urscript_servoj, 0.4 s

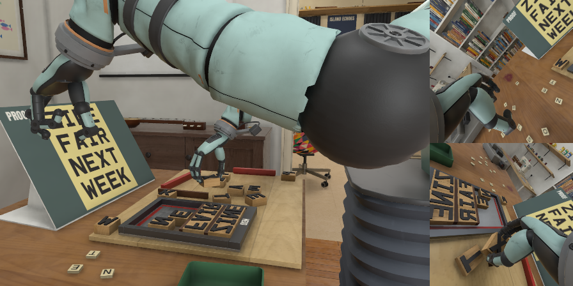R joints 78 48 -85 103 63 -51 61, 506 -51 83, 0 0 -100, 75 66 0, 39, tips 13 13 104, 18 64 105, 4 64 105. L joints 44 63 -12 97 86 -98 55, 571 373 242, 0 0 -100, -100 0 0, 27, tips 13 -12 90, 13 -67 92, 5 -37 62. Torso joints 237. Base. Camera 261 720 313, 28 -94 -17, -96 -29 0
servoj([1.3539, 0.8383, -1.4796, 1.8017, 1.0995, -0.8819, 1.0620]) # right
rq_move(131) # right
set_thumb([0.013, 0.013, 0.104]) # right
set_index([0.018, 0.064, 0.105]) # right
set_middle([0.004, 0.064, 0.105]) # right
servoj([0.7715, 1.0953, -0.2179, 1.6945, 1.4938, -1.7119, 0.9523]) # left
rq_move(169) # left
set_thumb([0.013, -0.012, 0.090]) # left
set_index([0.013, -0.067, 0.092]) # left
set_middle([0.005, -0.037, 0.062]) # left
set_torso([0.237])
set_base([0.000, 0.000, 0.0000])

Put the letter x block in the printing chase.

servoj([1.3635, 0.6295, -1.4319, 1.7020, 1.0324, -1.2017, 1.5253]) # right
rq_move(178) # right
set_thumb([0.014, 0.026, 0.102]) # right
set_index([0.018, 0.055, 0.104]) # right
set_middle([0.004, 0.060, 0.104]) # right
rq_move(167) # left
set_index([0.013, -0.067, 0.091]) # left
set_base([0.000, 0.000, 0.0001])
